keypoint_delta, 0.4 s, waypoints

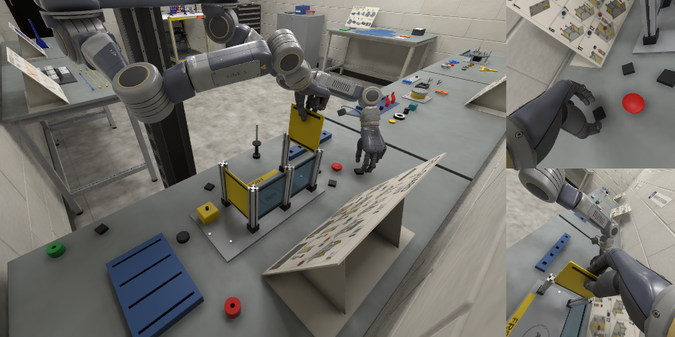R 157 312 636, 6 100 8, 77 -9 63, 0, tips 14 39 124, 23 53 126, 6 54 125, -10 43 56, -22 42 51. L 401 529 685, 0 100 0, -4 0 100, 43, tips 15 -18 124, 23 -76 126, 7 -76 125, -10 -40 66, -21 -39 60. Base. Camera 568, 0 63 78, 100 0 0

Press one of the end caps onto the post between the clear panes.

R501568499499499499499499499t501515495i498492497m499493497r500500500l500500500 L500523499501500491500500508t500494500i500504499m500504499r500500499l501500499 B500500500
